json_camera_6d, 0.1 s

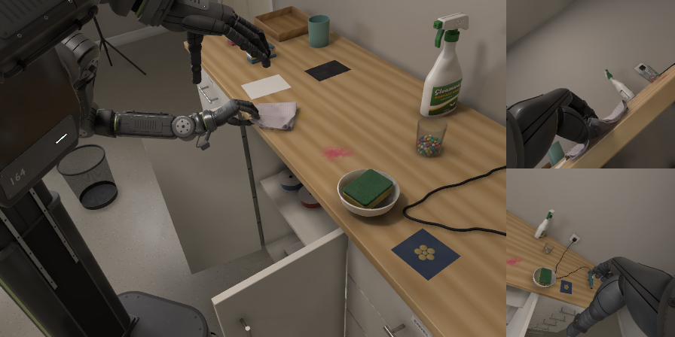R -33 -144 582, 30 72 63, 95 -28 -12, 81, tips 13 -10 103, 18 89 104, 3 90 105, -11 90 102, -24 88 86. L 5 -144 1198, 89 21 41, -41 76 50, 5, tips 13 -30 105, 18 -48 105, 3 -48 105, -11 -46 102, -24 -48 92. Camera 1562, -13 -76 -64
{"right": {"position": [-0.033, -0.144, 0.582], "rotation": [-0.087, -0.634, 0.769, 0.951, -0.282, -0.125], "gripper": 0.081, "thumb": [0.013, -0.010, 0.103], "index": [0.018, 0.089, 0.104], "middle": [0.003, 0.090, 0.105], "ring": [-0.011, 0.090, 0.102], "little": [-0.024, 0.088, 0.086]}, "left": {"position": [0.005, -0.144, 1.198], "rotation": [0.205, 0.612, -0.764, -0.407, 0.763, 0.502], "gripper": 0.005, "thumb": [0.013, -0.030, 0.105], "index": [0.018, -0.048, 0.105], "middle": [0.003, -0.048, 0.105], "ring": [-0.011, -0.046, 0.102], "little": [-0.024, -0.048, 0.092]}}

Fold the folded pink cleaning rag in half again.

{"right": {"position": [-0.033, -0.143, 0.582], "rotation": [-0.088, -0.632, 0.770, 0.951, -0.283, -0.123], "gripper": 0.081, "thumb": [0.013, -0.010, 0.103], "index": [0.018, 0.089, 0.104], "middle": [0.003, 0.090, 0.105], "ring": [-0.011, 0.090, 0.102], "little": [-0.024, 0.088, 0.086]}, "left": {"position": [0.003, -0.140, 1.200], "rotation": [0.204, 0.612, -0.764, -0.408, 0.763, 0.502], "gripper": 0.000, "thumb": [0.013, -0.034, 0.105], "index": [0.018, -0.043, 0.105], "middle": [0.003, -0.043, 0.105], "ring": [-0.011, -0.040, 0.102], "little": [-0.024, -0.042, 0.092]}}
